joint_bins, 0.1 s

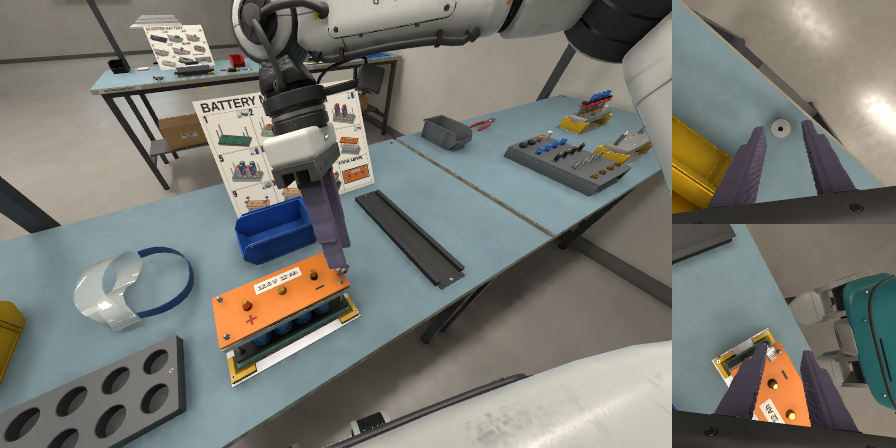R joints 123 16 -111 91 -40 99 0, 342 -84 169, -40 -15 -91, -85 43 30, 39. L joints 110 69 -120 46 -77 87 -53, 439 668 47, 0 0 -100, 46 89 0, 41. Torso joints 305. Base. Camera 148 -23 426, 68 -20 -71, -28 -96 0

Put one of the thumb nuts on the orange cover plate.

128 123 121 121 134 131 151 80 128 128 128 128 128 128 128 82 128 128 128 128
